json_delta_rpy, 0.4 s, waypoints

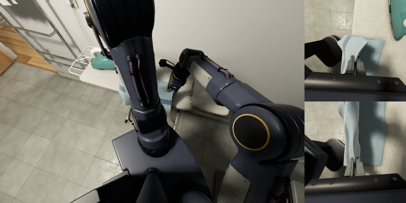R 232 328 1036, -21 17 -96, 68 73 -2, 5. L 74 505 1034, -5 2 -100, 68 73 -2, 5. Camera 0 58 1584, 20 39 -90, 89 -46 0

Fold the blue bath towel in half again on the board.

{"right": {"position": {"x": 20.0, "y": 19.3, "z": -17.3}, "rotation": {"roll": 2.0, "pitch": -1.8, "yaw": -0.4}, "grip": 0.00}, "left": {"position": {"x": 20.0, "y": 19.1, "z": -16.8}, "rotation": {"roll": 1.9, "pitch": -1.7, "yaw": -0.1}, "grip": 0.00}}
